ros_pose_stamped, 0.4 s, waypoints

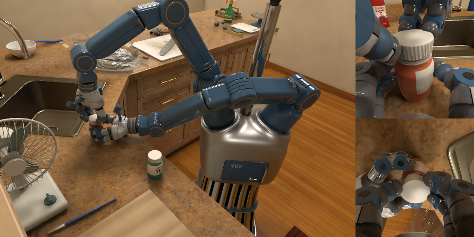R 213 -598 96, 1 0 -100, -51 -86 -1, 29, tips 0 -28 115, 16 20 116, -14 28 116. L 207 -589 42, 3 -99 -14, -100 -3 0, 42, tips 0 33 115, 16 -31 117, -15 -33 117. Camera 921 -297 641, -80 0 -60, -5 100 6
right_pose: {position: {x: 0.2132, y: -0.5982, z: 0.0957}, orientation: {x: -0.964, y: 0.265, z: -0.003, w: 0.002}}
right_gripper: {position: 0.0291}
right_thumb: {thumb_x: 0.0000, thumb_y: -0.0275, thumb_z: 0.1149}
right_index: {index_x: 0.0157, index_y: 0.0202, index_z: 0.1159}
right_middle: {middle_x: -0.0137, middle_y: 0.0282, middle_z: 0.1163}
left_pose: {position: {x: 0.2073, y: -0.5888, z: 0.0419}, orientation: {x: 0.542, y: -0.526, z: 0.471, w: 0.456}}
left_gripper: {position: 0.0420}
left_thumb: {thumb_x: 0.0000, thumb_y: 0.0326, thumb_z: 0.1152}
left_index: {index_x: 0.0159, index_y: -0.0313, index_z: 0.1168}
left_middle: {middle_x: -0.0147, middle_y: -0.0328, middle_z: 0.1168}

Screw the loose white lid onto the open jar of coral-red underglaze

right_pose: {position: {x: 0.2098, y: -0.5998, z: 0.0922}, orientation: {x: -0.835, y: 0.550, z: 0.002, w: 0.003}}
right_gripper: {position: 0.0145}
right_thumb: {thumb_x: 0.0000, thumb_y: -0.0068, thumb_z: 0.1040}
right_index: {index_x: 0.0045, index_y: 0.0091, index_z: 0.1088}
right_middle: {middle_x: -0.0059, middle_y: 0.0062, middle_z: 0.1039}
left_pose: {position: {x: 0.2093, y: -0.5887, z: 0.0421}, orientation: {x: 0.543, y: -0.525, z: 0.471, w: 0.456}}
left_gripper: {position: 0.0277}
left_thumb: {thumb_x: 0.0000, thumb_y: 0.0096, thumb_z: 0.1041}
left_index: {index_x: 0.0136, index_y: -0.0127, index_z: 0.1096}
left_middle: {middle_x: -0.0141, middle_y: -0.0128, middle_z: 0.1088}
